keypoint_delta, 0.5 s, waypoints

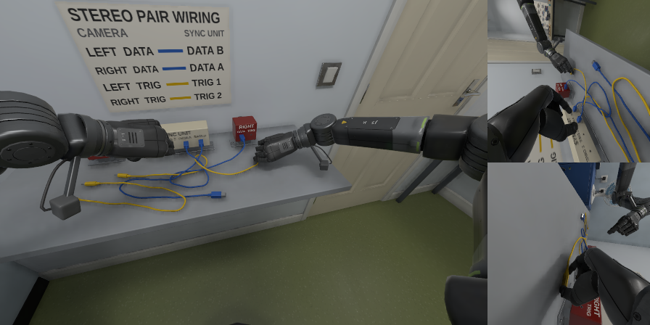R 69 387 487, -48 63 61, -78 0 -62, 14, tips 15 27 124, 15 68 125, 7 44 69, -10 40 63, -21 40 56. L -198 267 337, -18 71 68, -97 -1 -24, 10, tips 15 -29 125, 15 -64 125, 6 -44 74, -10 -40 66, -21 -40 60. Base. Camera 399, 2 65 76, 100 -2 0

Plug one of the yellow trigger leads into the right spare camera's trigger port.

R481490486528495514545495540t501516495i503484496m500500502r500500499l501500500 L500500500505500501496500499t500499500i499499500m500500499r500500500l500500500 B500500500
